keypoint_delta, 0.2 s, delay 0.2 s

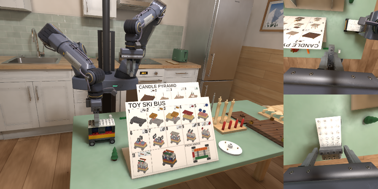R -198 418 741, 0 100 0, 28 0 -96, 74. L -47 198 886, 0 100 1, -96 0 -28, 14. Base. Camera 1298, 2 34 94, 100 -6 0

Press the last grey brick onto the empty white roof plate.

R500485500 L500500500514500503486500495
